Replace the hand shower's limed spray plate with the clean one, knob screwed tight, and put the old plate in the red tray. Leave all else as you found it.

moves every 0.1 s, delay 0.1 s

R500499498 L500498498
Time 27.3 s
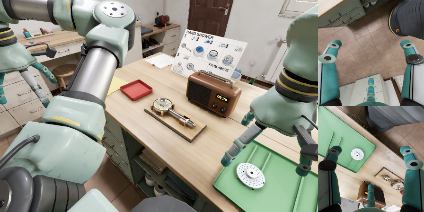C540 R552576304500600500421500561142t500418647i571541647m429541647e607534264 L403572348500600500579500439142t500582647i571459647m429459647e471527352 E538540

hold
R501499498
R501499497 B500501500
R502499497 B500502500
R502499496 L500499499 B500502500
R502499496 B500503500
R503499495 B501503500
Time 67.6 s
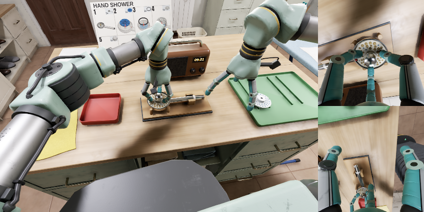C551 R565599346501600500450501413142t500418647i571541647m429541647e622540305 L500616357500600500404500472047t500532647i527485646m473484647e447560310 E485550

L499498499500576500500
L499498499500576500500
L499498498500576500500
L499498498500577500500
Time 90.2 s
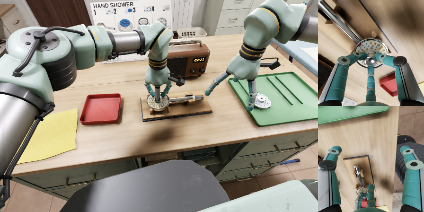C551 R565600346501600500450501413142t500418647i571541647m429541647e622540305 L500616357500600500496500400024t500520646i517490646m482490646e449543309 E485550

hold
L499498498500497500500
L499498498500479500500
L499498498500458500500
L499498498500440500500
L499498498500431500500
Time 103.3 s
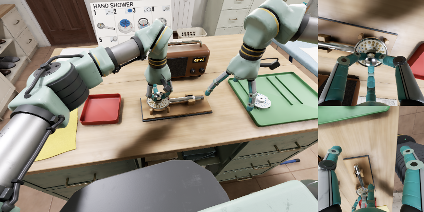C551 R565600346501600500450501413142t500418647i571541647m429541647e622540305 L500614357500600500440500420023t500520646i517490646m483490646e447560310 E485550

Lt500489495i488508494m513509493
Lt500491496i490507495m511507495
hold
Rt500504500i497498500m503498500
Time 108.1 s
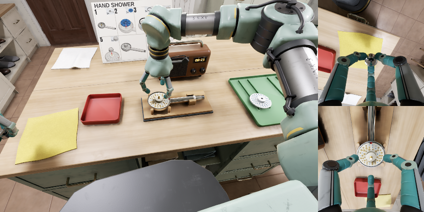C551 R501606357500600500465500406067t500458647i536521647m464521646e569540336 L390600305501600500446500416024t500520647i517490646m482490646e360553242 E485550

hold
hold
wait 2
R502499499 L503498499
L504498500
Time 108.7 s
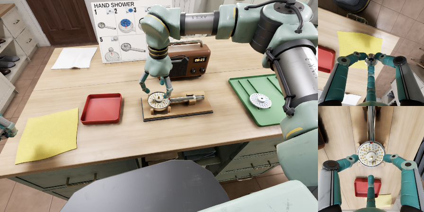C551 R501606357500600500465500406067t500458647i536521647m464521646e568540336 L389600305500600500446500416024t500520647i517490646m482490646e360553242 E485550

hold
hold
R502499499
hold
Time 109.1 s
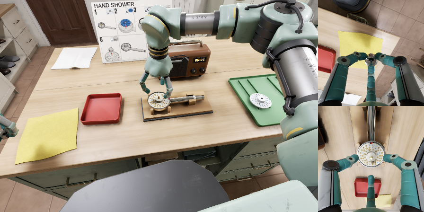C551 R501606357500600500465500406067t500458647i536521647m464521646e568540336 L390600305500600500446500416024t500520647i517490646m482490646e360553242 E485550

hold
R502501499t500505500i495497500m504498500
R501504499
R501507499t500505500m504498500
R501509499t500505500i495497500m504498500
R501510499t500505500m504498500
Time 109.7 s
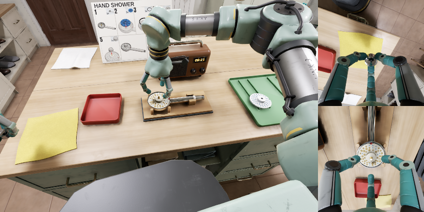C551 R501607357500600500465500406058t500463647i532518647m468519646e568540336 L390600305500600500446500416024t500520647i517490646m482490646e360553242 E485550

R501511499m504498500
R501512499t500508497i489494496m510494497
R501513498t500501500i499500500m502499500
R502513498
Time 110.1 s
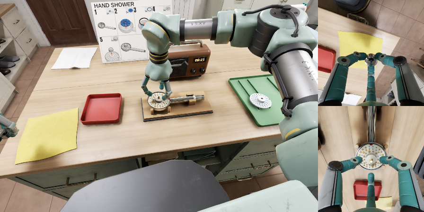C551 R501611357500600500465500406045t500469646i526515646m473516646e568543337 L390600305500600500446500416024t500520647i517490646m482490646e360553242 E485550

R502513498
R501512499m498501501
R501511499
R501510499
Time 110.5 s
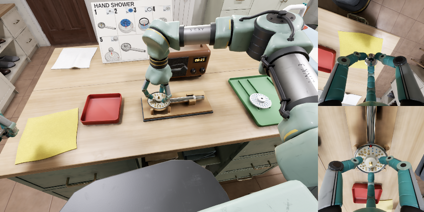C551 R501615357500600500465500406046t500469646i527516647m473516646e568545337 L390600305500600500446500416024t500520647i517490646m482490646e360553242 E485550

R501508499
Li491507495
R501502499
hold
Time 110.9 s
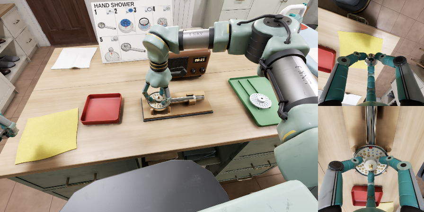C551 R501618357500600500465500406047t500469647i527516647m473516647e568547337 L390600305500600500446500416024t500520647i517490646m482490646e360553242 E485550

hold
hold
R501500499
R501501499
R501502499
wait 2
Rt500504500i496498500m503498500
Rt500505500m504498500
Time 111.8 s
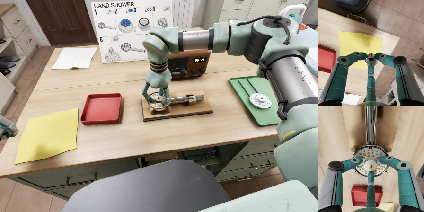C551 R501618357500600500465500406046t500469647i527516647m473516646e568548337 L390600305500600500446500416024t500520647i517491646m483490646e360553242 E485550

Rt500505500i496498500m504498500
Rt500505500i496498500m504498500
Rt500505500i496498500m504498500
Rt500505500i496498500m504498500
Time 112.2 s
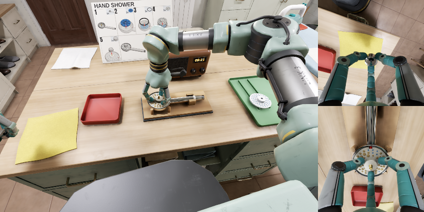C551 R501618357500600500465500406037t500474647i524514646m476514646e568548337 L390600305500600500446500416024t500520647i517491646m483490646e360553242 E485550

R501502499t500499500i496498500m504498500
Rt500499500i499499500m504498500
Ri501500500m504498500
Rt500504499i497498499m502499499
Rt500509497i490495496m508495496
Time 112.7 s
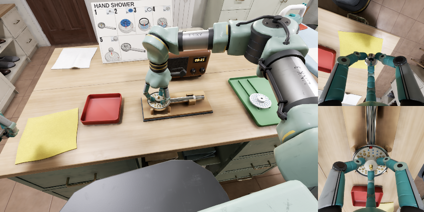C551 R501618357500600500465500406031t500475647i521512646m481511647e568548337 L390600305500600500446500416024t500520647i517491646m483490646e360553242 E485550

Rt500514495i484491493m513492493
Rt500513495i483491492m515491493
Ri484490492m514492493
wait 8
R502500499
R501499499
R501498499
R501497498
R501495498
R501494498
R502493499t500510496i487491494m512494495
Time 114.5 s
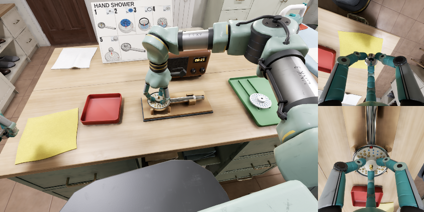C551 R501618357500600500465500406028t500478646i519512646m482510646e568547337 L390600305500600500446500416024t500520647i517491646m483490646e360553242 E485550

R502493499t500508497i490492495m509496496
Lt500490496i490506496
R501496499
hold
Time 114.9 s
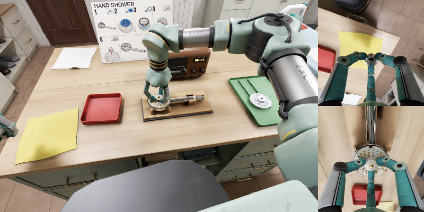C551 R501617357500600500465500406028t500478646i520511646m482511646e568546337 L390600305500600500446500416024t500520647i517491646m483490646e360553242 E485550

hold
Rt500509496i489492495m510494495
hold
Rt500510496i488492494
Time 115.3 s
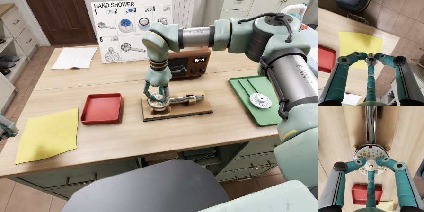C551 R501616357500600500465500406028t500478646i520511646m482511646e568546337 L390600305500600500446500416024t500520647i517490646m483490646e360553242 E485550

R501497499i487492494
R501495499m511494495
R502492499
R502490499
R502489499
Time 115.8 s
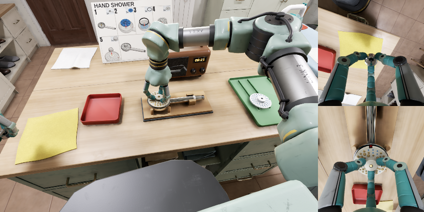C551 R501616357500600500465500406028t500478646i520511646m482511646e568546337 L390600305500600500446500416024t500520647i517490646m483490646e360553242 E485550

R501488499
R501487500
R500486500
R498483499
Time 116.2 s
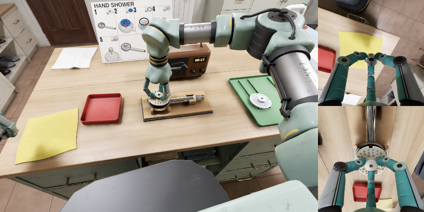C551 R501612357500600500465500406028t500478646i520511646m482511646e568544337 L390600305500600500446500416024t500520647i517490646m483490646e360553242 E485550

R495481498
R491481498
R487483498
R483488497
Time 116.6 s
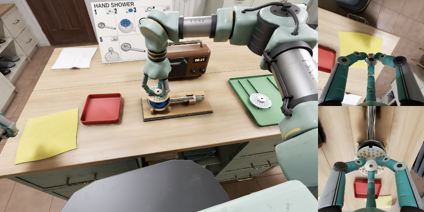C551 R500608357500600500465500406028t500478646i520511646m482511646e567541337 L390600305500600500446500416024t500520647i517490646m483490646e360553242 E485550

R480493497
R475496496
R472498496
R467499495 Li489506495m510508495
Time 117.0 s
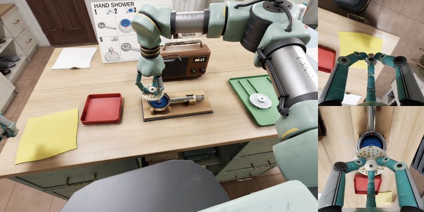C551 R494605356500600500465500407028t500478646i520511646m482511646e561539337 L390600305500600500446500416024t500520647i517490646m483490646e360553242 E485550

R465499495
R461500494
R459500494
R458500495
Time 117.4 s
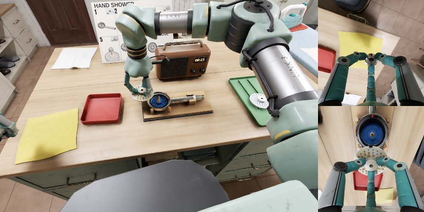C551 R483605355500600500465500406028t500478646i520511646m482511646e551540337 L390600305500600500446500416024t500520647i517490646m482491646e360553242 E485550

R457500495
R458500495
R458501494
R460502494
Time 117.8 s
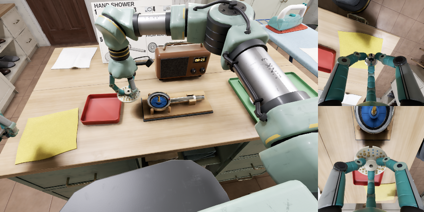C551 R472605354500600500465500406028t500478646i520511646m482511646e538540336 L390600305500600500446500416024t500520647i517490646m482491646e360553242 E485550

R462503495 Li490507495m511507495
R465505496m510493495
R468508497
R471512497
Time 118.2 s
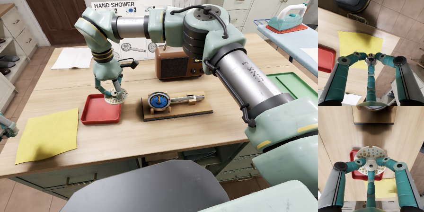C551 R458607353500600499465500406028t500478646i520511646m482510646e526542334 L390600305500600500446500416024t500520647i517490646m482490647e360553242 E485550

R473514497
R475516497
R477515497t501509497i488492495m508496497
R480515497
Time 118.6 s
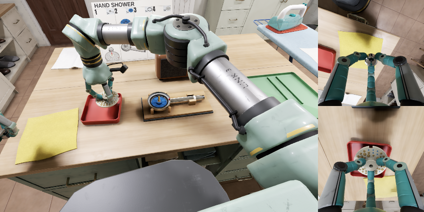C551 R449611352500600499465500406028t500478646i520511646m482510646e516545330 L390600305500600500446500416024t500520647i517490646m482490647e361553242 E485550

R483513497
R489508498
hold
Rt501510496i488492494m509495496
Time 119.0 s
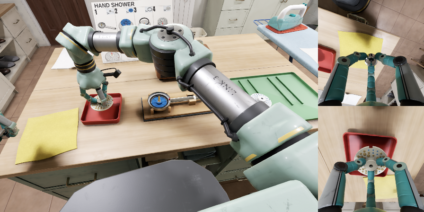C550 R441614351500600500463500407028t500478647i520511646m482510646e507548325 L387599305500600500444500417024t500520647i517490646m482490647e357551243 E485550

hold
hold
R502501499t501511495i487491493m510494495
R501504499
R501507499t501511495m511494495
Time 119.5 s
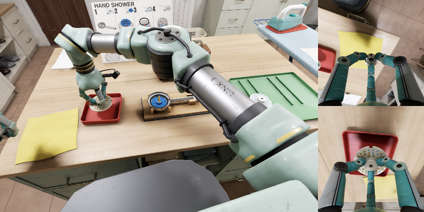C551 R442616352500600500465500406028t500478646i520511646m482510646e509549327 L390600305500600500446500416024t500520647i517490646m482490647e361553242 E485550

R501508499i486490493
R502509499t501511495
R502510499t501511495i486490492m512494494 Li490508494m512506494
R502512499
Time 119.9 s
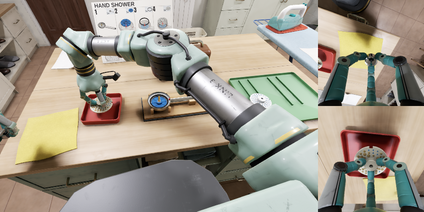C550 R440617351500600500463500407028t500478646i519511646m482510646e506550325 L387599305500600500444500417024t500520647i517490646m482490647e357551243 E485550

R501513499t501512495i485489492m513493494
R501513499t501512495
R501512499t501513495 Li489507495m510508495
R501512499t501513495
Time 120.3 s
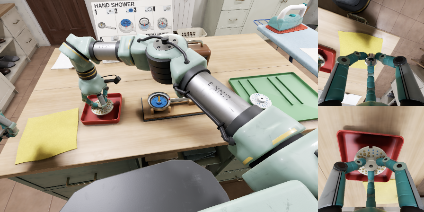C551 R442623352500600500465500406028t500478646i519511646m482510646e508554326 L390600305500600500446500416024t500520647i518491646m483490646e361553242 E485550

R501512499
R501511499
R501510499
R501509499
